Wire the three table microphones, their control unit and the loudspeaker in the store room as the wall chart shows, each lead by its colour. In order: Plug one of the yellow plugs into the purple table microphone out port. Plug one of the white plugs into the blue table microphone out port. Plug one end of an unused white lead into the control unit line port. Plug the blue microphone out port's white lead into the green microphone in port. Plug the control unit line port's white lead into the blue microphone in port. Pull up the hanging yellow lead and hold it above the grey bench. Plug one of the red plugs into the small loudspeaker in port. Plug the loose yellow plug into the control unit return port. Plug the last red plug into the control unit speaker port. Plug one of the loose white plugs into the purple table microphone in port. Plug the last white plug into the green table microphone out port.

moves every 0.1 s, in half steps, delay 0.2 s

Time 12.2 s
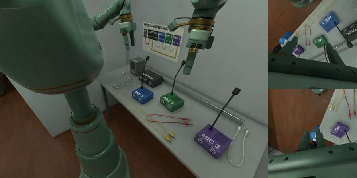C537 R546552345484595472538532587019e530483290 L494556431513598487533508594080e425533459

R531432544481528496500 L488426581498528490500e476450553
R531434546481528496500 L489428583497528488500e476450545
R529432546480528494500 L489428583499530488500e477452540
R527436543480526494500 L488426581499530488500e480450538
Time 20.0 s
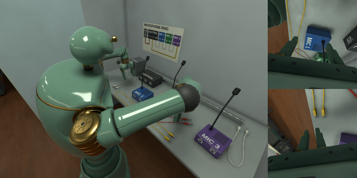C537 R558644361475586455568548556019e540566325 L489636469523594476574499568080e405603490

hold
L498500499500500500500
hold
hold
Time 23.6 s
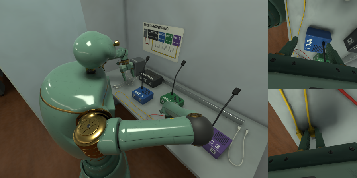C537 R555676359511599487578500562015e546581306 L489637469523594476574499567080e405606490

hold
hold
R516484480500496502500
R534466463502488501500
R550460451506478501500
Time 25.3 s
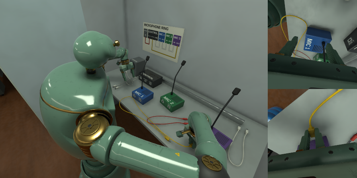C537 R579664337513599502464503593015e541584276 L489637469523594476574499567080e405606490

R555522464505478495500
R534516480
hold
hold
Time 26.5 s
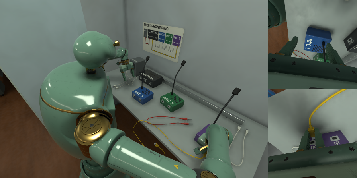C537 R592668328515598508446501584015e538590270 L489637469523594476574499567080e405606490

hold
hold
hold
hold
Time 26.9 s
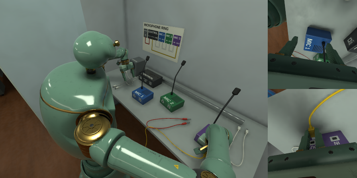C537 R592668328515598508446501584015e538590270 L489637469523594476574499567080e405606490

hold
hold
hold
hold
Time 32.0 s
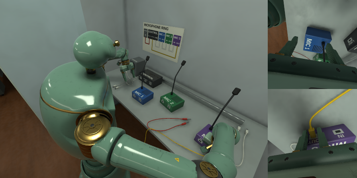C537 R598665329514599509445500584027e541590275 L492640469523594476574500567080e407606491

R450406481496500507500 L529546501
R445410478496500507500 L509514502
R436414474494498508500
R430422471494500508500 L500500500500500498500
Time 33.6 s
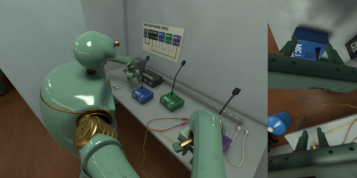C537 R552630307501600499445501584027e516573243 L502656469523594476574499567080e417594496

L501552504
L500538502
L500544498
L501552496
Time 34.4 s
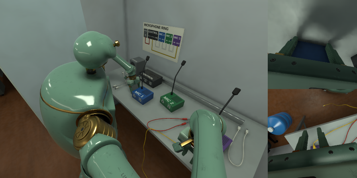C537 R552630307500600499445501584027e516573243 L503673469523594475574500567080e432580498

R501502498 L541496449
L538496452
L517494475
L494488501
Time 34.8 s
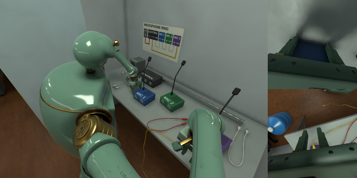C537 R551629308500600499445501583027e516573243 L507674464522595477574500568080e444575497

L488470511
L492452508500500498500
L497424503e445496501
L498410499e441498502
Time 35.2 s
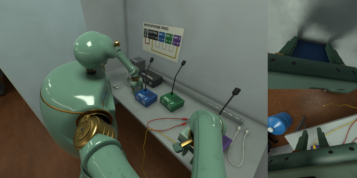C537 R551630307500600499445501584027e516573243 L509671461523594476574499567080e443574497

L497438497e465500500
L498474499e493494497
hold
hold
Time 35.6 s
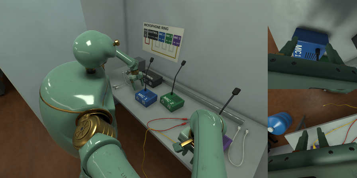C537 R551630307500600499445501584027e516573243 L509655461524594476574498567080e432573497

L500498500490458511500
L498498500479414523500
L500498500476398528500
L501496506477404526460
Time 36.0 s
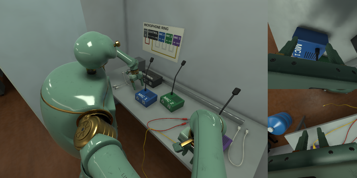C537 R552630307500600499445501584027e516573243 L509655462523594476572500570080e433572497

L499486531490432517460
L495474559504460509460
L496478569512472507475
L498488568516470507500
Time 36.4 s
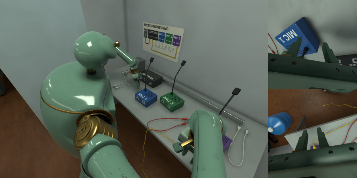C537 R552630307500600499445501584027e516573243 L507655466522595478503522597044e435565495

L498496568517470504500e502474491
L498498570517470502500
L496502571517468502500
L495506567519468502500
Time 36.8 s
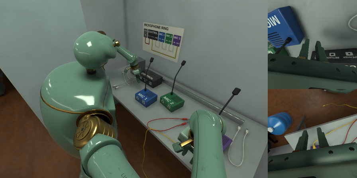C537 R552630307500600499445501584027e516573243 L506651481522597493480512597019e433559493

L497514566516470500500
L498520562514476497500
L499516539508486498500
hold
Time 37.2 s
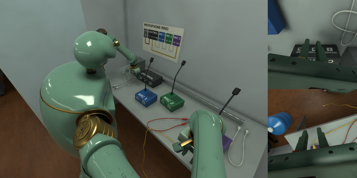C537 R552630307500600499445501584027e516573243 L505652494521598508460501592019e436555491

L498498500
hold
hold
B500501500
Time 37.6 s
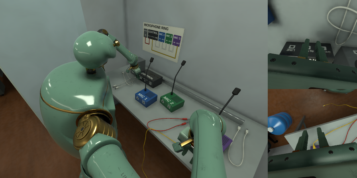C537 R552630307500600499445501584027e516573243 L505655501520597514452497588019e438555492

B498506505
B493516515
B489526526
B486533532
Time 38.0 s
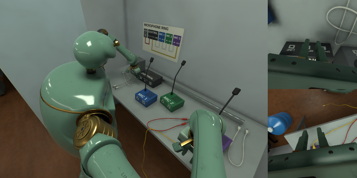C537 R552630307500600499445501583027e516573245 L504655501520597514452497588019e436555493

B484535535
B485533533
B488528528
B492519519
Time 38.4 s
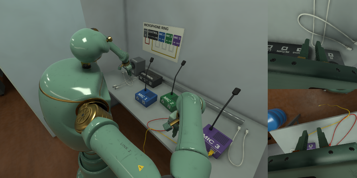C537 R546630331500600499437501578027e516573263 L481655519519597516444497583019e415555503

hold
hold
L503496495500492500500
L498500500490456492500
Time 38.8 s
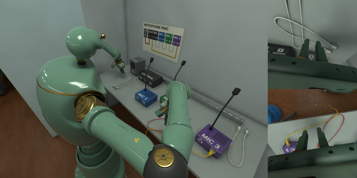C537 R541630345501600498433502574027e516573275 L465655529518597517439498580019e401556509

L497502503482418486500
L500500500479398482500
L500496502481400482500
L495492530488428484500
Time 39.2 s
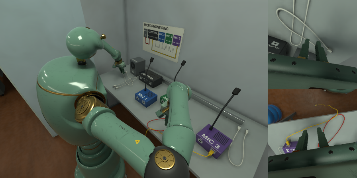C537 R541630344501600499433501574027e516573275 L465655528518597516418506557019e402554508

L488490562497460486500
L486498573501472485500
L488508571504472483500
L489516566504470481500
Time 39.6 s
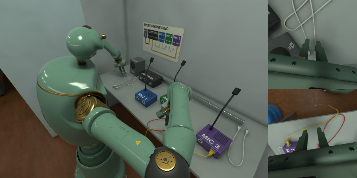C537 R542630344500600499433501574027e516573275 L463654531520597517402519507019e402552508

L489520566503470479500
L489526566501470479500
L490530564501472479500
L492538555502478483500
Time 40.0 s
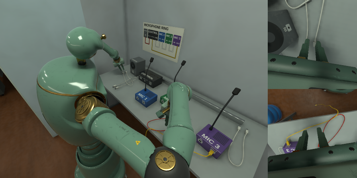C537 R542630344500600499433501574027e516573275 L460658548529592525407533484019e398558510

L494542545501484487500
L494528526500490492500
L496508509
L500498502
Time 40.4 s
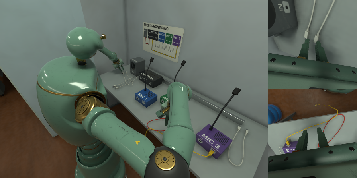C537 R541630344500600499433501574027e516573275 L459666559536589530416544469019e395569513

hold
hold
hold
hold
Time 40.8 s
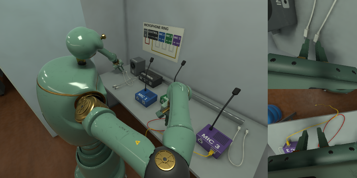C537 R541630344500600499433501574027e516573275 L458667560537588531417546468019e395571513

L498498499
L498498499
hold
hold
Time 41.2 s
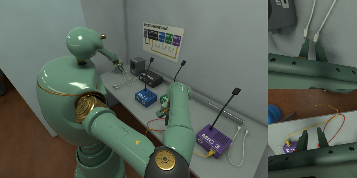C537 R541630344500600499433501574027e516573275 L458667560537588531417546468019e395571513

L496514499502498500500
L492530500
L496532499
L498526500
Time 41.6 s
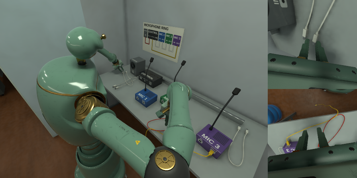C537 R541630344500600499433501574027e516573275 L458668560536588532417546467019e395571513

L500520498
L500516500
L502510501
L507508503
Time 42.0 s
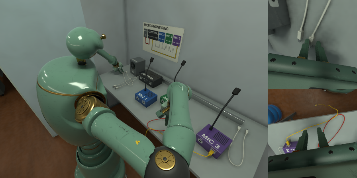C537 R541630344500600499433501574027e516573275 L458674560537587532418546467019e395576514

L509510504499500502500
L509510504
L502510501496500509500
L503510503493500516500
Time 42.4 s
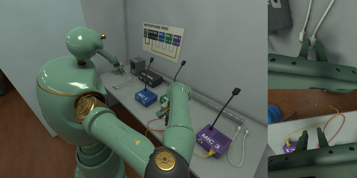C537 R541630344500600499433501574027e516573275 L460675561537587532418547467020e397576514

L505510503491500525500
L503510503489500531496
L503510503488500536500
L502508501488500536500
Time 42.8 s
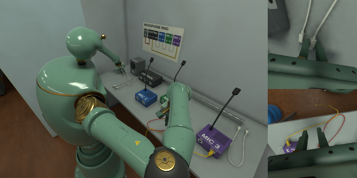C537 R541630344500600499433501574027e516573275 L460675561524593527412533465018e405574515

L502510500488500536500
L502510500487500532500
L502508500492500520500
hold
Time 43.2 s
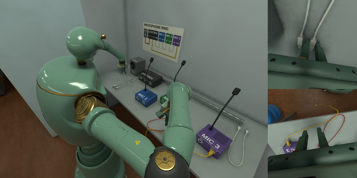C537 R541630344501600499433501574027e516573275 L461676561498598518407505463016e420576515

L500504500500500500492
L500504500500500498492
L500504500500500500492
hold
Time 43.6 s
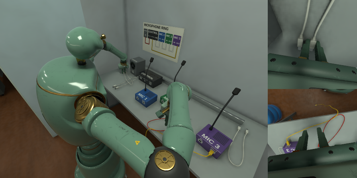C537 R541630344501600499433501574027e516573275 L461676561492599515407499462015e425578514

hold
hold
L494478491500504500500
L487448480500508500500
L478426468500516500500
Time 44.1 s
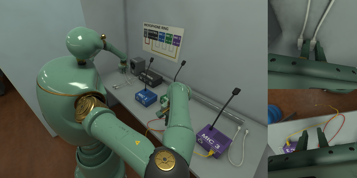C537 R541630344500600499433501574027e516573275 L461676561492599515407499462015e425578514

L469420458498524500500
L466420451498528500500
L465424447498530500500
L464426443499530502500e421456478
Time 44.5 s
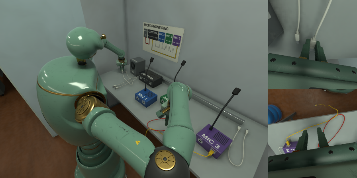C537 R541630344500600499433501574027e516573275 L458665557494598516404499471015e413567513

L465432447499526502500
L478458466499516502500
L491486488
hold
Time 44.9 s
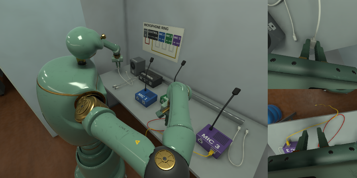C537 R541630344500600499433501574027e516573275 L450647545499599517400500495015e395557509

hold
hold
hold
hold
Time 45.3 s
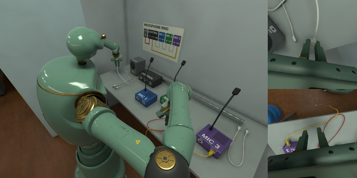C537 R542630344500600499433501574027e516573275 L449645543498599516400498497015e393556508

L495502497500498500500
L488506491e482510500
L480514484502496500500e469522501
L476522475500494500500e466528502
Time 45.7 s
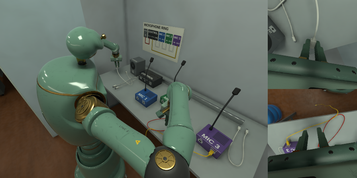C537 R541630344500600499433501574027e516573275 L448645543498599516400499497015e393556508

L475528463e461534501
L482536449500498500500e462548503
L493548426500502500500e463570507
L517550406498512500500e478596513
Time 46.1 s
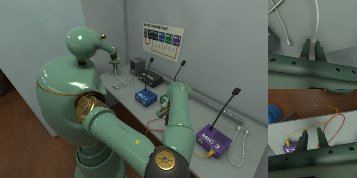C537 R541630344500600499433501574027e516573275 L443651536498599517400499494015e386562508

L542540398498520500500e498614517
L561524401500526500500
L573508411500532500500e546616514
L574494421500534500500e562594510
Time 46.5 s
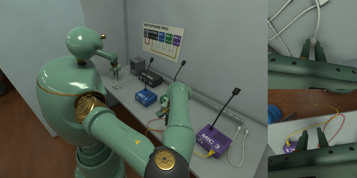C537 R541630344500600499433501574027e516573275 L449660517500599516400499504015e381581511

L576482429500534500500e574570509
L570476438500532500500e577554504
L564470448500528500500e575534503
L555468454500524500500e568518502
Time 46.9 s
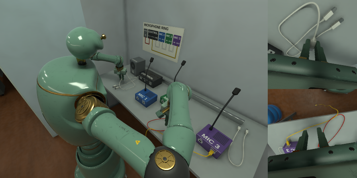C537 R541630344500600499433501574027e516573275 L463659502503599516403499526015e394602513

L545472465500520500500
L533478474500516500500
L519484483500510500500
hold
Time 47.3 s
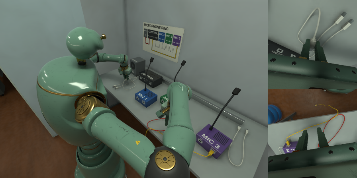C537 R541630344500600499433501574027e516573275 L476653493506599516410499543015e409607513

hold
hold
hold
hold
hold
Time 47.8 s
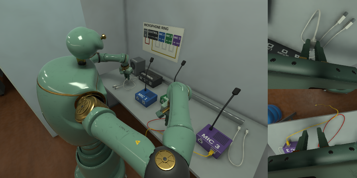C537 R541630344500600499433501574027e516573275 L479651491507599516412499547015e412607513

hold
L501510461498502500500
L503520419498506500500
L504522403500510500500
L502522403500512500500
L502522403500512498500
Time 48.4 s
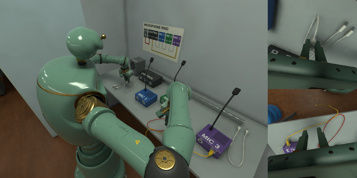C537 R541630344500600499433501574027e516573275 L479653483507599515413499549015e417610512

L504524403498514499500
L510528405498514500500e569538461
L517532408498514500500e571542452
L524534410500514500500e570542447
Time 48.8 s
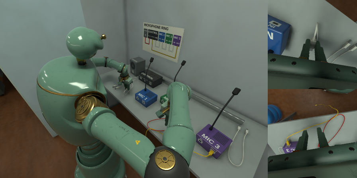C537 R541630344500600499433501574027e516573275 L480659459509599514419499558015e431616507

L531536415500512498500e566542439
L542532416498510499500e562538434
L551526420498512499500e560532430
L561512428500512498500e558520431
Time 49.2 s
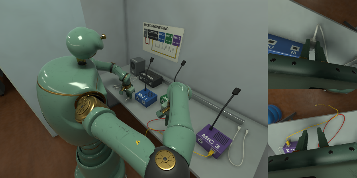C537 R541630344500600499433501574027e516573275 L487667440510599513424499565015e446624496

L568500432500512498500e556512431
L565490444500510498500e549502439
L557488454498508499500e539498450
L533490476e520498473
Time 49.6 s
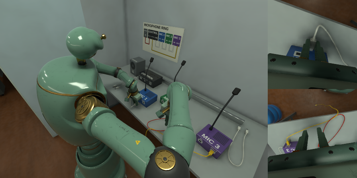C537 R541630344501600499433501574027e516573275 L499669427511599513429499571015e460629480

L513494493
hold
hold
hold
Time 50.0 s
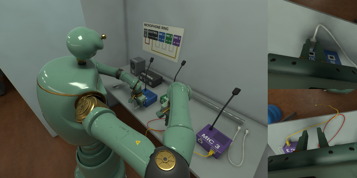C537 R541630344500600499433501574027e516573275 L507668420512599511432500573015e465628473

hold
L501502514500504500500
L506506523
L507504519500502502500
L507500513
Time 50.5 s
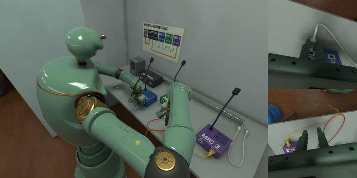C537 R541630344500600499433501574027e516573275 L507668421512599511433500574015e464629474

L508498508
L508500508
L510502508
L510504508
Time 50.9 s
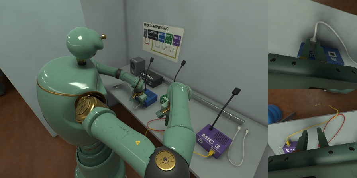C537 R542630344500600499433501574027e516573275 L509668425511599511434499575015e463629476

L511506510
L511508510
L511508512
L513508513
